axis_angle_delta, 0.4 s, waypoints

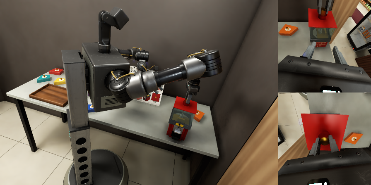R 542 -222 294, 0 0 -100, 50 86 0, 28. L 418 -67 290, 39 -72 -57, -88 -48 0, 57. Base. Camera -173 -840 841, 42 74 -52, 90 -42 13

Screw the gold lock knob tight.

right position: 0.1 0.1 0.0; rotation: 0.00 0.00 -1.00 50.0; gripper: 0.0
left position: 0.1 0.0 0.0
